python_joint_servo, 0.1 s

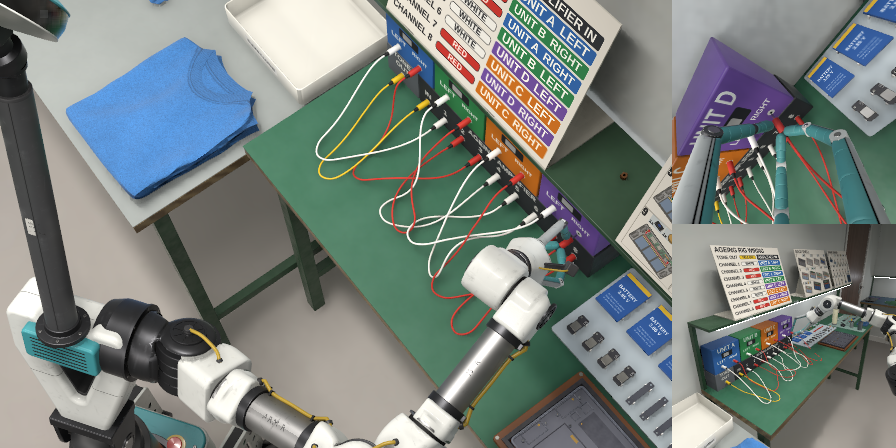R joints 81 116 -49 87 -78 63 -1, 512 -744 121, 63 -26 -74, -68 28 -68, 12, tips 0 -25 199, 7 3 197, -6 -2 196. Torso joints 119. Base. Camera -341 -786 1829, 41 22 -89, 33 -94 -9
arm.servo_j([1.422, 2.022, -0.857, 1.511, -1.364, 1.093, -0.019])
arm.gripper.move(0.012)
arm.move_thumb(0.000, -0.025, 0.199)
arm.move_index(0.007, 0.003, 0.197)
arm.move_middle(-0.006, -0.002, 0.196)
torso.move(0.119)
base.move(0.000, 0.000, 0.000)

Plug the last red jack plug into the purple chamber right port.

arm.servo_j([1.414, 2.011, -0.847, 1.496, -1.368, 1.097, -0.024])
arm.gripper.move(0.016)
arm.move_index(-0.009, -0.001, 0.191)
arm.move_middle(0.010, -0.003, 0.190)
